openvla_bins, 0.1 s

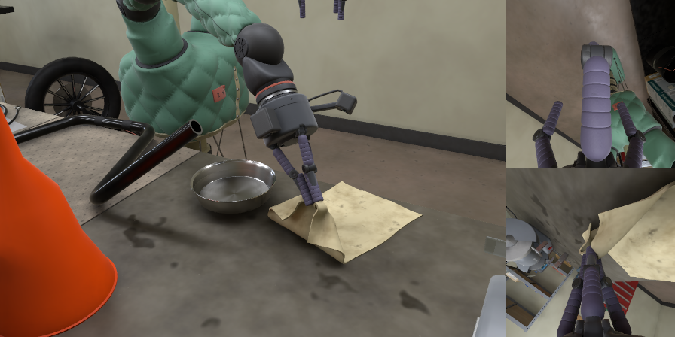R 88 40 656, 32 93 -19, -28 29 92, 4. L 180 -373 1114, 5 88 47, -54 42 -73, 102. Camera 1323, -5 -88 -46

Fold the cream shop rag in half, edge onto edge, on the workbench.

137 125 135 131 124 128 0 128 128 128 128 128 128 255
